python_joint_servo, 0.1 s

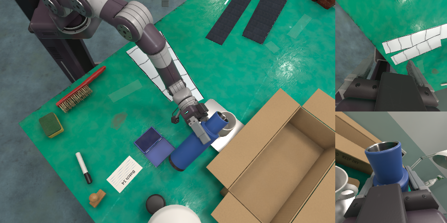R joints 32 67 15 71 30 -63 -62, 568 -625 183, 52 -85 -7, -53 -38 75, 77. L joints -34 30 -1 99 0 51 34, 412 -48 271, 0 0 -100, 0 -100 0, 94. Torso joints 715. Camera 421 -848 908, 0 40 -92, 100 0 0
right.servo_j([0.560, 1.175, 0.258, 1.247, 0.525, -1.099, -1.081])
right.gripper.move(0.077)
left.servo_j([-0.591, 0.525, -0.017, 1.736, -0.001, 0.897, 0.592])
left.gripper.move(0.094)
torso.move(0.715)

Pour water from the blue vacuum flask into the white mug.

right.servo_j([0.527, 1.216, 0.252, 1.222, 0.562, -1.132, -1.223])
right.gripper.move(0.067)
left.servo_j([-0.591, 0.523, -0.016, 1.739, 0.000, 0.895, 0.591])
